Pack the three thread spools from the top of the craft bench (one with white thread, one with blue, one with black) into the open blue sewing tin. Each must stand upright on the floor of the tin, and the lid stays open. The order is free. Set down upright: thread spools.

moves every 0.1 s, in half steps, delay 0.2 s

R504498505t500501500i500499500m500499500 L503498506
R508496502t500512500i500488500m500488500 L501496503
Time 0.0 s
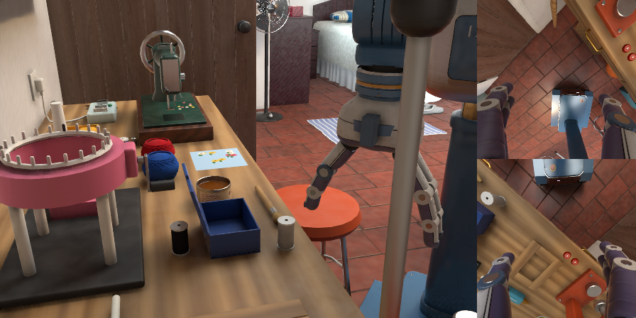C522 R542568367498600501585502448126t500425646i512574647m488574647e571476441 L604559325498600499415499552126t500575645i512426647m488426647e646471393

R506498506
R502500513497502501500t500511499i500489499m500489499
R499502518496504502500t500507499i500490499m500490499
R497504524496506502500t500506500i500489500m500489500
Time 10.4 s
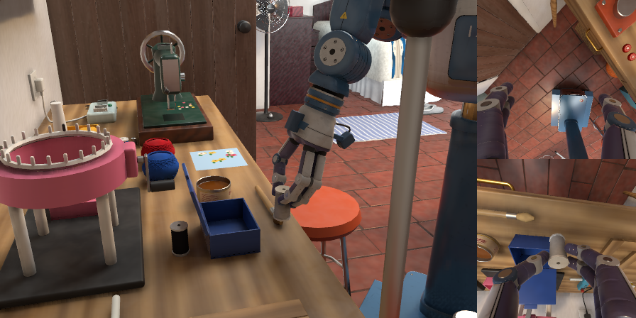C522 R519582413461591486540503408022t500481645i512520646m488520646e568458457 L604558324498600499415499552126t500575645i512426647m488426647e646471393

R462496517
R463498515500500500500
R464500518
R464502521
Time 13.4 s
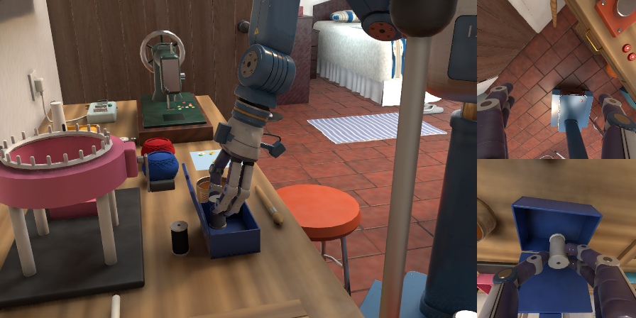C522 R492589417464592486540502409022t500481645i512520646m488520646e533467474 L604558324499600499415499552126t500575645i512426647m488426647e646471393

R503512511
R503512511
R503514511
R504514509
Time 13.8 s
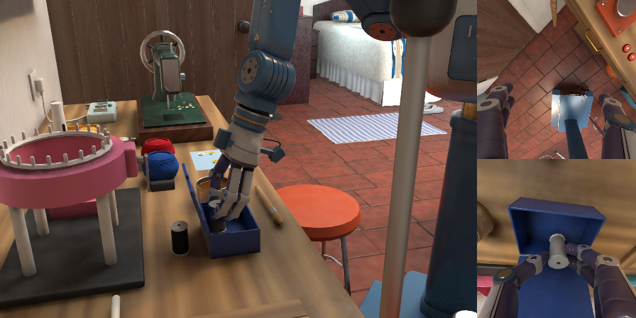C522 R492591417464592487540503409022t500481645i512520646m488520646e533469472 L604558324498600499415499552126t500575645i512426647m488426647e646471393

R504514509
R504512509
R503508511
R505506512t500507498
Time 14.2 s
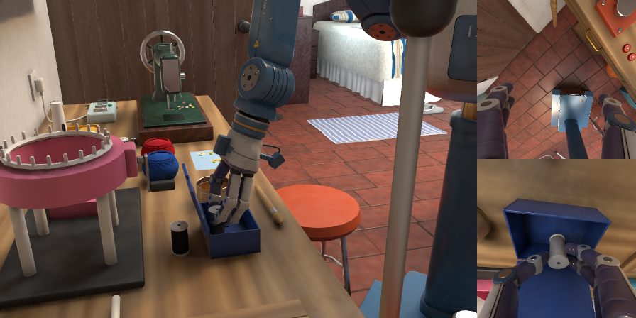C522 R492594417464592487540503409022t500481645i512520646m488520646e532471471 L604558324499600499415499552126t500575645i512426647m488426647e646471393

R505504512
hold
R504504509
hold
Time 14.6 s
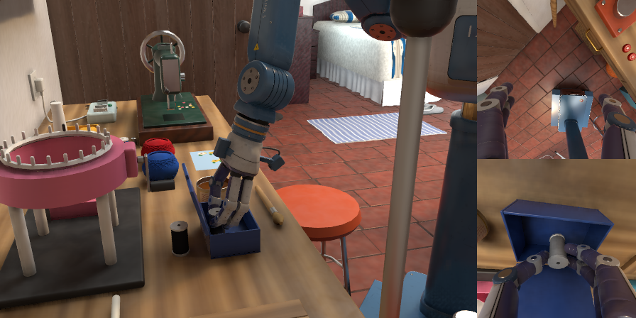C522 R492595417464592487540503409022t500481645i512520646m488520646e532472470 L604558324499600499415499552126t500575645i512426647m488426647e646471393

R503504511
hold
R505502512
hold
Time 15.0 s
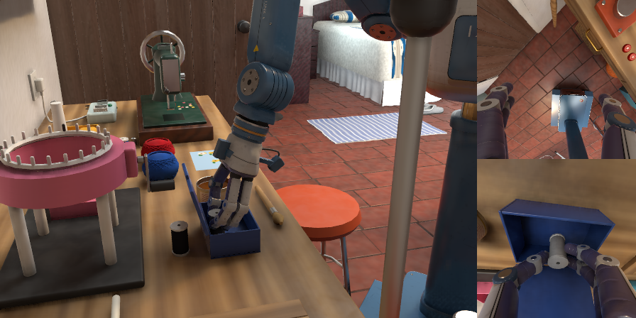C522 R492596417464592487541503409022t500481645i512520646m488520646e531472470 L604558324499600499415499552126t500575645i512426647m488426647e646471393

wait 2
Rt500504499i500497499m500497499
Rt500501500i500499500m500499500
Rt500498500i500502500m500502500
Rt500496500i500504500m500504500
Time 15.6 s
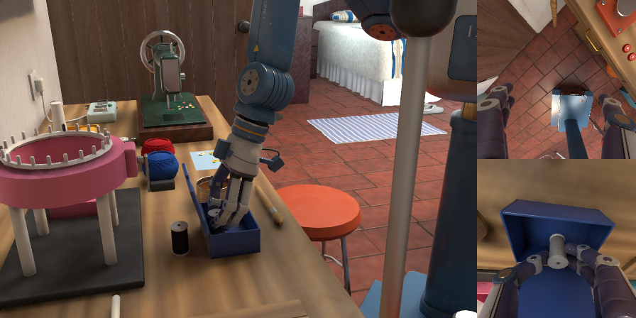C522 R492596417464592487540503409022t500480646i512520646m488520646e531472470 L604558324499600499415499552126t500575645i512426647m488426647e646471393

Rt500489500i500511500m500511500
Rt500489500
Rt500493500i500506500m500506500
hold
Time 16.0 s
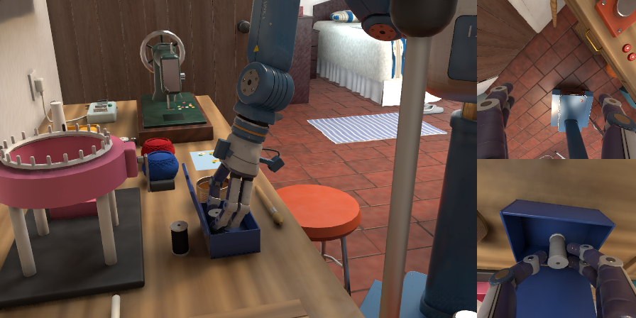C522 R492596417464592487540503409031t500476646i512524646m488524647e531472470 L604558324499600499415499552126t500575645i512426647m488426647e646471393

hold
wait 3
R506502510501504498500
R509502512502506497500
R513502513503508495500
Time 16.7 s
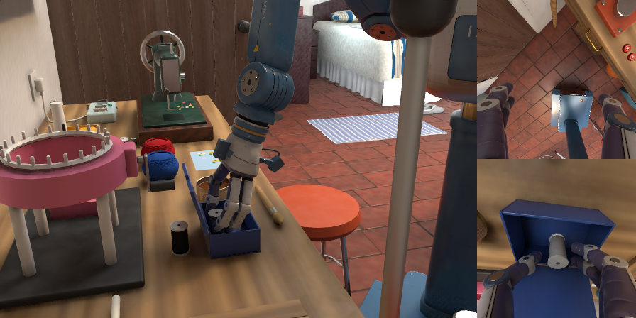C522 R492596417464592487540503409044t500469646i512530647m488530647e531472470 L604558324499600499415499552126t500575645i512426647m488426647e646471393

R515502514501510494500
R513502513501510494500
R512502514501510494500
R512504514502510492500
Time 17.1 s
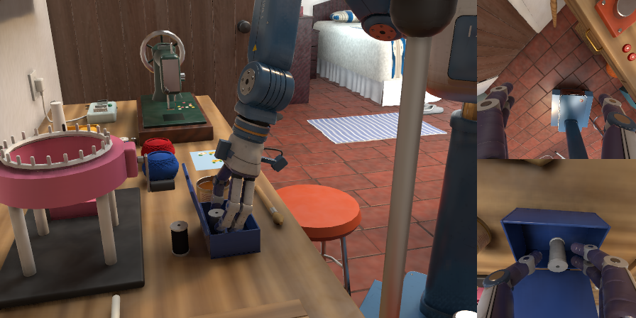C522 R494596417467594490535502406044t500469646i512530647m488530647e532472469 L604558324499600499415499552126t500575645i512426647m488426647e646471393

R512502514501510494500
R512500512501510494500
R512500512503510495500
R511500513503510495500
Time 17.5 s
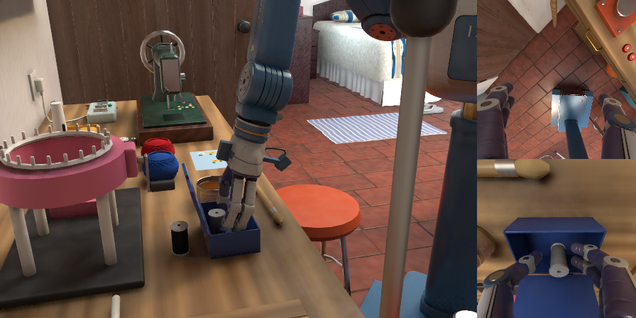C522 R495597418471596493528502404044t500469646i512530647m488530647e533472468 L604558324499600499415499552126t500575645i512426647m488426647e646471393

R511500513501510494500
R509500512501510494500
R509500512500510496500
R510500511500510496500
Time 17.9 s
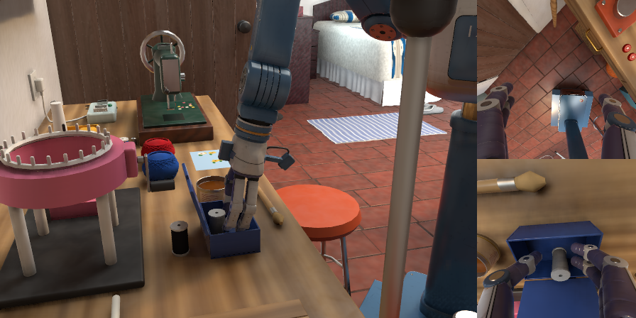C522 R497597418476597496521502402044t500469646i512530647m488530647e533472468 L604558324499600499415499552126t500575645i512426647m488426647e646471393

R508498510501510494500
R508498510501510494500
R511498509500510496500
R508498510502508497500
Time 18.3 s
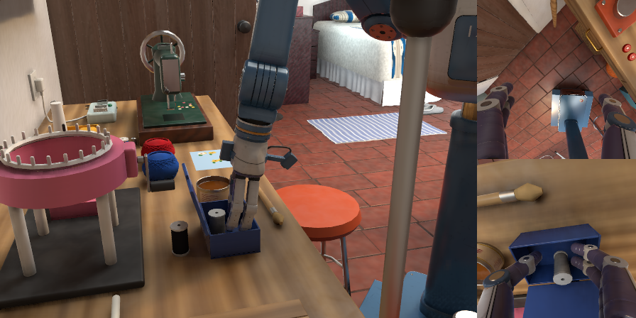C522 R499597419480598498514501401044t500469646i512530647m488530647e533472467 L604558324498600499415499552126t500575645i512426647m488426647e646471393

R506498510501506498500
R504498509
R504498509
R507498509
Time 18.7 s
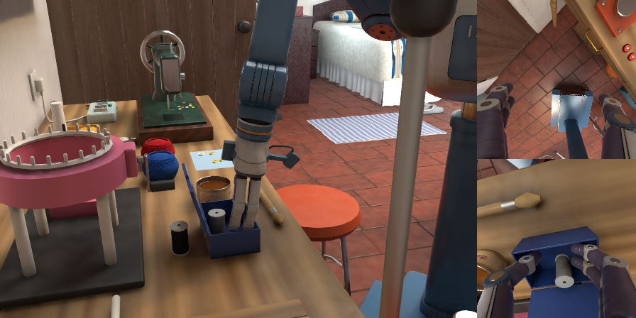C522 R500597419482598500510502401044t500469646i512530647m488530647e534472467 L604558324499600499415499552126t500575645i512426647m488426647e646471393

R508500510
R510500511
R510498511
R510498511
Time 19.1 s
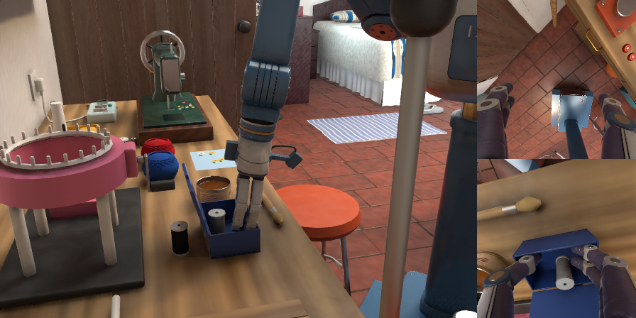C522 R501597419482598500509501400044t500469646i512530647m488530647e534471467 L604558324499600499415499552126t500575645i512426647m488426647e646471393

R512498512
R512498512
R513498510
R511500509
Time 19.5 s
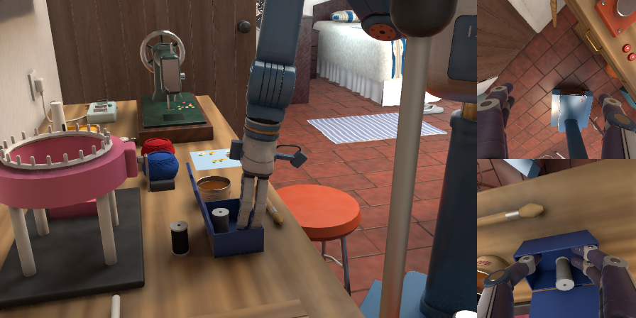C522 R503597420482598500509501400044t500469646i512530647m488530647e535470467 L604558324499600499415499552126t500575645i512426647m488426647e646471393

R511500509
R510500511
R509498512
R509498512
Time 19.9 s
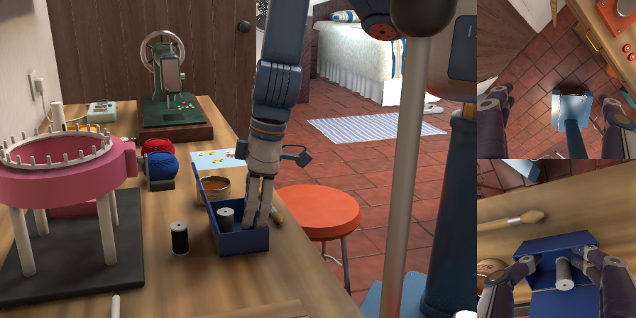C522 R506597420482598500509501400044t500469646i512530647m488530647e537470466 L604558324499600499415499552126t500575645i512426647m488426647e646471393

R510500511
R510500511
R510498511
R510498511
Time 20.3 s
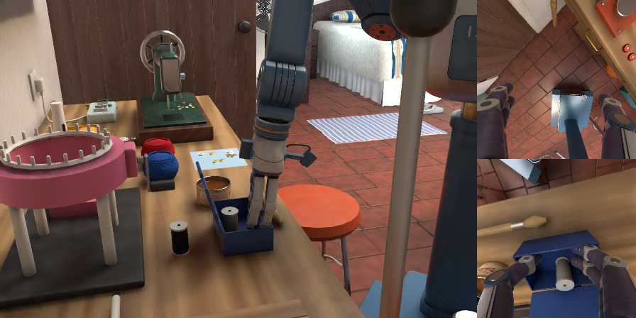C522 R507597421482598500509501400044t500469646i512530647m488530647e538469465 L604558324499600499415499552126t500575645i512426647m488426647e646471393

R508500510
R506500510
hold
R502498508
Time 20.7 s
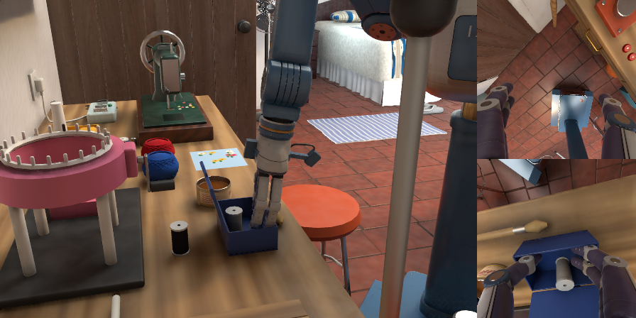C522 R509597421482598500509501400044t500469646i512530647m488530647e539468465 L604558324499600499415499552126t500575645i512426647m488426647e646471393

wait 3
R499496509
R500490507
R500482507
R499474506
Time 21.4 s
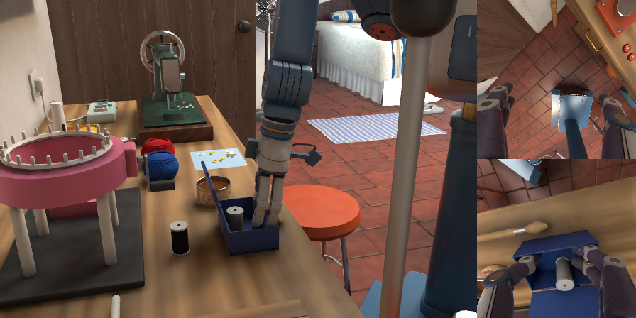C522 R510597421482598500509501400044t500469646i512530647m488530647e539468465 L604558324499600499415499552126t500575645i512426647m488426647e646471393

R498470508
R497468510
R494468518500496500500
R491470527501492498500
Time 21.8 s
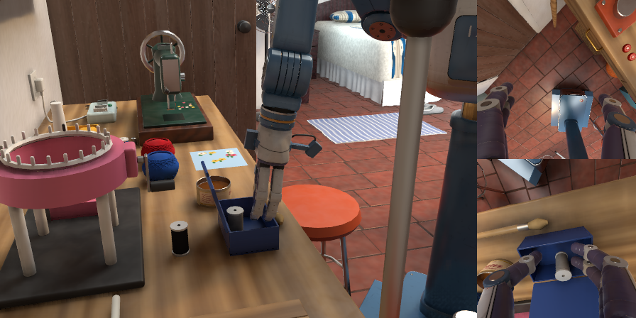C522 R509593421482598500509501400044t500469646i512530647m488530647e540465467 L604558324499600499415499552126t500575645i512426647m488426647e646471393

R487474546502486497500
R480476560505480496500
R471482564505478496500
R462486561505480496500
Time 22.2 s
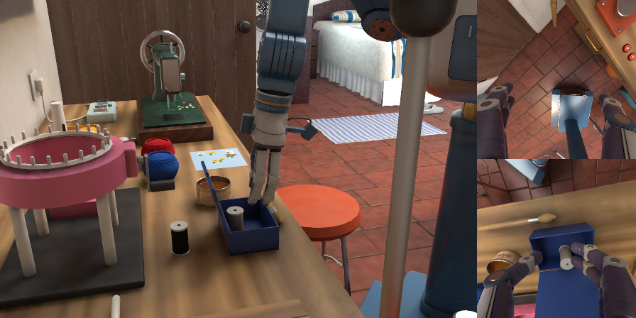C522 R508586425484599499515501401044t500469646i512530647m488530647e537462477 L604558324498600499415499552126t500575645i512426647m488426647e646471393

R455490560505480496500
R452492558506480497500
R448494560505482499500
R445494558505482499500
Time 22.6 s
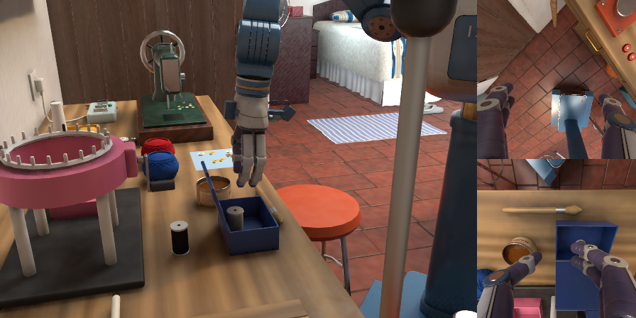C522 R502583435487599498529502404044t500469646i512530647m488530647e525465498 L604558324499600499415499552126t500575645i512426647m488426647e646471393

R443494557505482499500
R441496553505482499500
R440494550505484499500
R440492546507484500500
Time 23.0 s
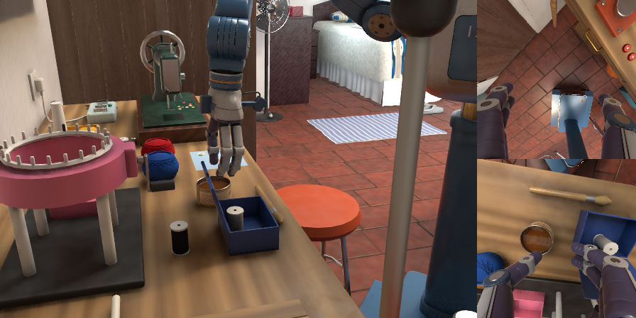C522 R490582446490599499544503410044t500469646i512530647m488530647e517476516 L604558324499600499415499552126t500575645i512426647m488426647e646471393

R439492545507484500500
R439494545504484500500
R439492545504484500500
R439490545504484500500
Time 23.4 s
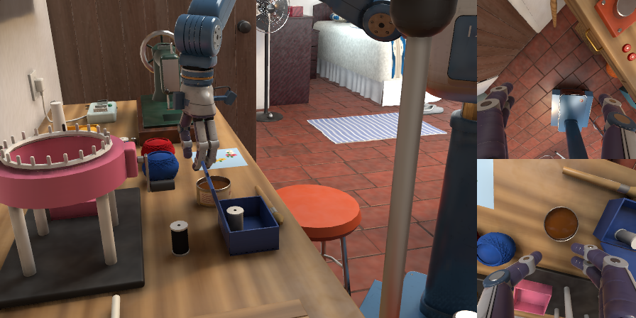C522 R479582453491600500554505416044t500469646i512530647m488530647e514483523 L604558324499600499415499552126t500575645i512426647m488426647e646471393

R440492546504486500500
R442494547503486502500
R444494551503484502500
R447496554504484500500
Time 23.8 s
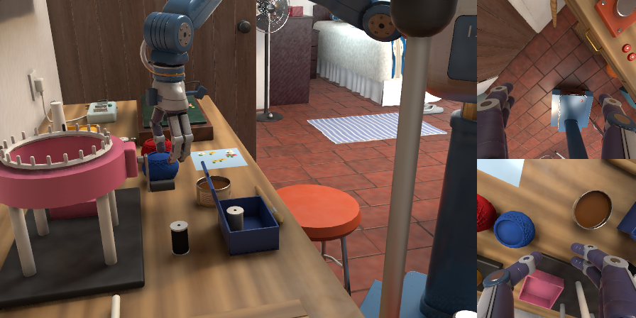C522 R464581461491600502565507424044t500469646i512530647m488530647e512487525 L604558324498600499415499552126t500575645i512426647m488426647e646471393

R454498561503486499500
R459498569503486499500
R461496574503486502500
R464494576503488502500
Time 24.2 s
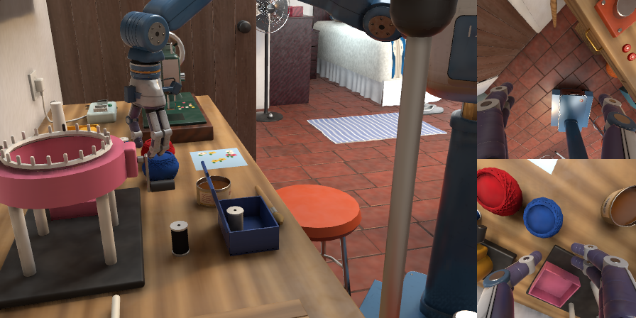C522 R452582470491600502573508432044t500469646i512530647m488530647e511491525 L604558324498600499415499552126t500575645i512426647m488426647e646471393

R468494574504488500500
R471494573504486500500
R474494575503486502500
R475494578503486502500
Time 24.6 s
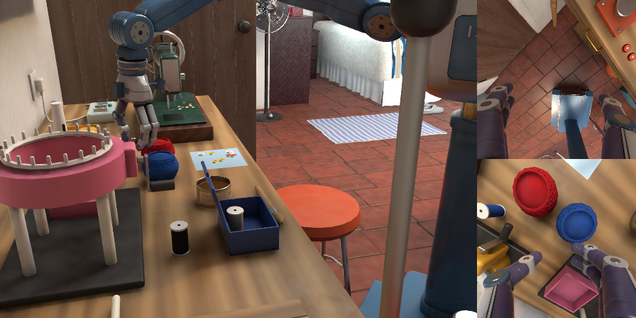C522 R444582481491600502579509439044t500469646i512530647m488530647e510496530 L604558324499600499415499552126t500575645i512426647m488426647e646471393

R477492582502486501500
R482492582502484501500
R485494577502486501500
R489496570503490502500
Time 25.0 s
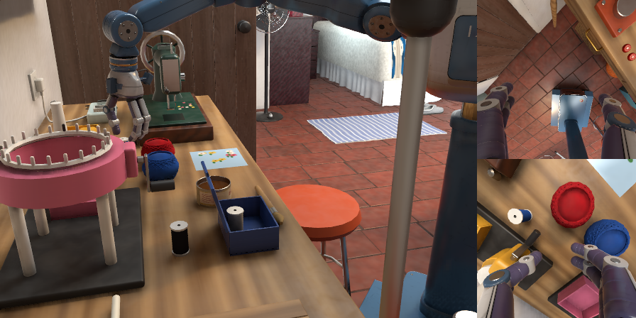C522 R436582495490599503585510448044t500469646i512530647m488530647e510501534 L604558324499600499415499552126t500575645i512426647m488426647e646471393

R493496563503494502500
R499496557
R500496551
R502500543
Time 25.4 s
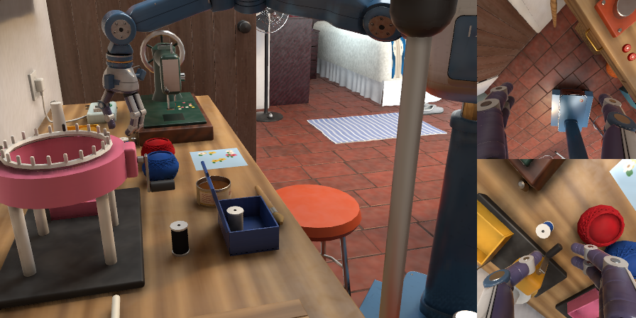C522 R430583510490599503590511457044t500469646i512530647m488530647e510505535 L604558324499600499415499552126t500575645i512426647m488426647e646471393

R506502534499500502500
R509502528
R512500523
R514496515
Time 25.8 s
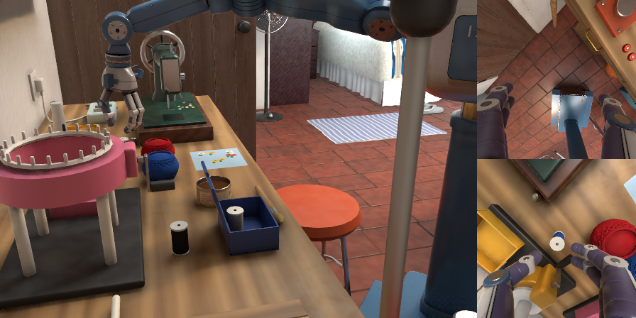C522 R427584518489599503590511457044t500469646i512530647m488530647e509506534 L604558324498600499415499552126t500575645i512426647m488426647e646471393

R515494509
hold
hold
hold
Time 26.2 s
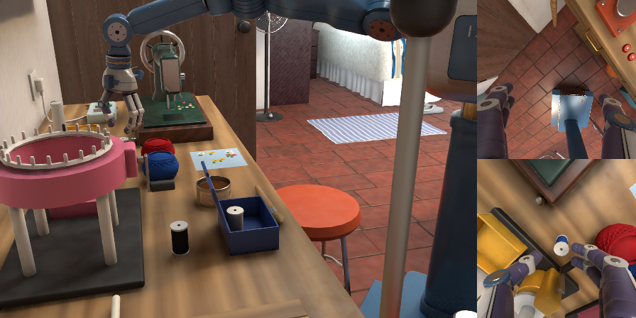C522 R426585521489599503590511457044t500469646i512530647m488530647e509507534 L604558324499600499415499552126t500575645i512426647m488426647e646471393

hold
R518492506
hold
R519492507
hold
R518492506500500500500
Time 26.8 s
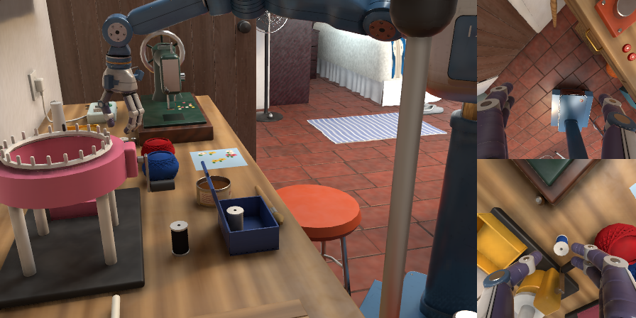C522 R426585520489599503590511457044t500469646i512530647m488530647e509507534 L604558324499600499415499552126t500575645i512426647m488426647e646471393

hold
hold
R518496506
R519498504
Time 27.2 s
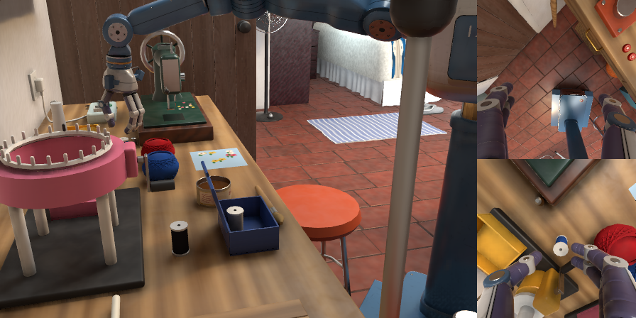C522 R427585520489599503590511457044t500469646i512530647m488530647e509507534 L604558324499600499415499552126t500575645i512426647m488426647e646471393

R519502504501500503500
R520502502
R520504502
R520504505502502501500
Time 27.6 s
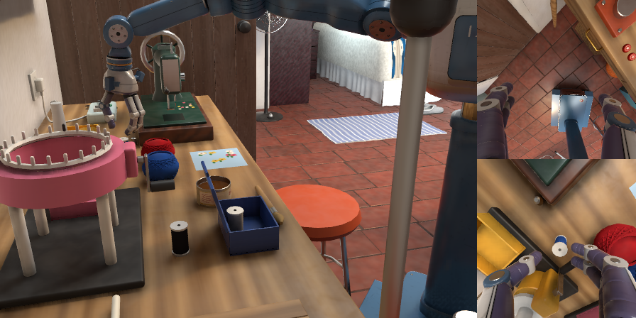C522 R427586520489599503590511457044t500469646i512530647m488530647e509507534 L604558324499600499415499552126t500575645i512426647m488426647e646471393

R518504506
R518502506
R517502507
R517504507
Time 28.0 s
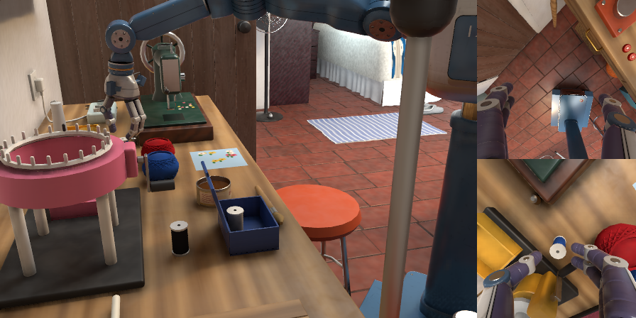C522 R428589519488599504589512457044t500469646i512530647m488530647e509508535 L604558324499600499415499552126t500575645i512426647m488426647e646471393

R515504506
R514502504
R514502504
R515504506
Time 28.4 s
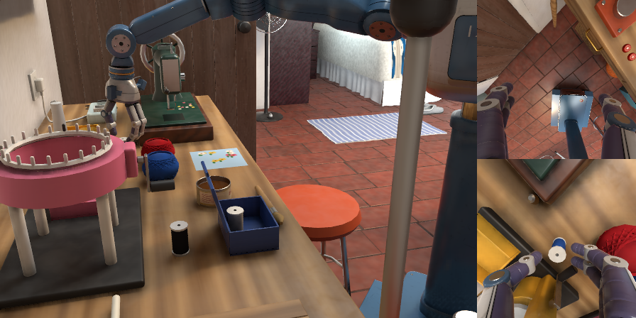C522 R428591520489599504589512457044t500469646i512530647m488530647e509508533 L604558324498600499415499552126t500575645i512426647m488426647e646471393

R517504507
R517502507
R517498507
R515494506
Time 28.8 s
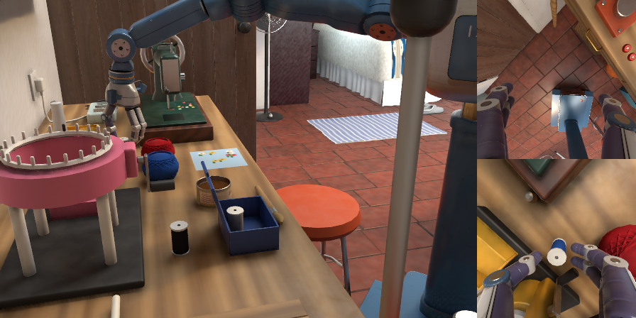C522 R427594519488599504589512457044t500469646i512530647m488530647e508509532 L604558324499600499415499552126t500575645i512426647m488426647e646471393

hold
hold
Rt500502500i500499500m500499500
Rt500506500i500495500m500495500
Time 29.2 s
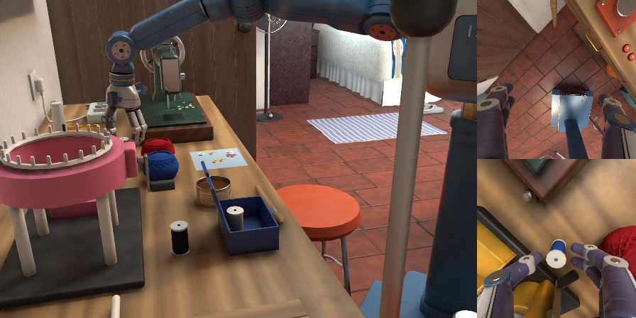C522 R427595519488599504589512457044t500469646i512530647m488530647e508509532 L604558324499600499415499552126t500575645i512426647m488426647e646471393

hold
Rt500506500i500495500m500495500
Rt500506500i500495500m500495500
Rt500506500i500495500m500495500
Rt500506500i500495500m500495500
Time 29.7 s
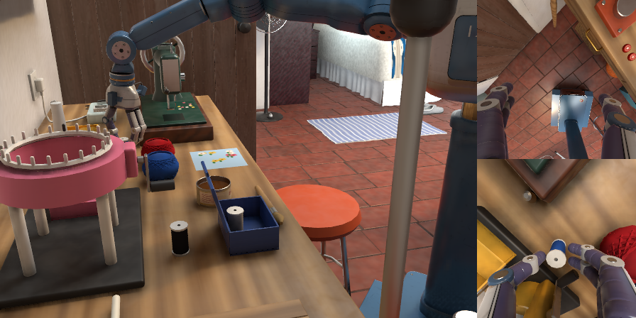C522 R428595519488599504589512457032t500475646i512525647m488525647e508509532 L604558324499600499415499552126t500575645i512426647m488426647e646471393

Rt500506500i500495500m500495500
Rt500501500i500495500m500500499
Rt500502499i500499500m500499500
Rt500506498i500498499m500496499
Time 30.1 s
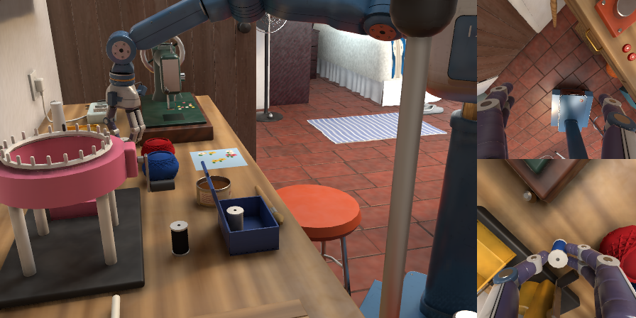C522 R428595519488599504589512457023t500480646i512520647m488522647e508509532 L604558324499600499415499552126t500575645i512426647m488426647e646471393

Rt500509496i500496498m500493498
Rt500508497m500494498
Rt500507498
Rm500494498
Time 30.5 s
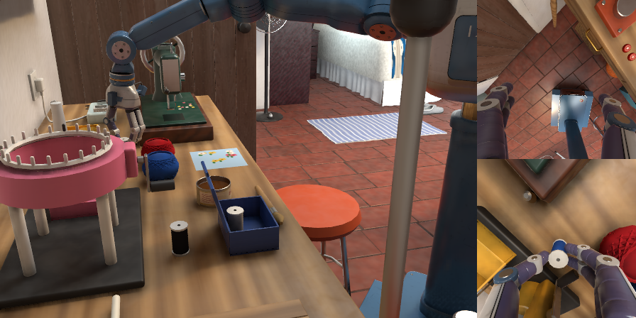C522 R428595519488599504589512457022t500482645i512520646m488522647e508509532 L604558324499600499415499552126t500575645i512426647m488426647e646471393

hold
hold
R515488506
R515484506
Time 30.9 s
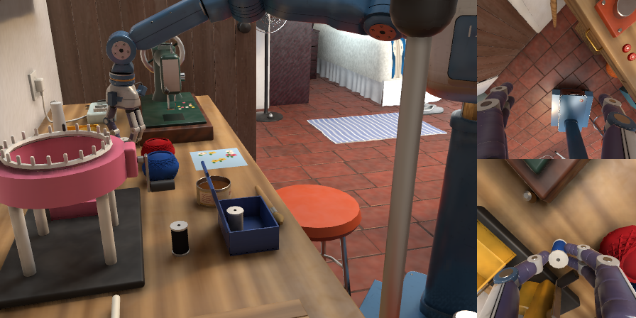C522 R428595519488599504589512457022t500482646i512520646m488522646e508509532 L604558324499600499415499552126t500575645i512426647m488426647e646471393

R515476506
R517470507
R517462507
R517456507
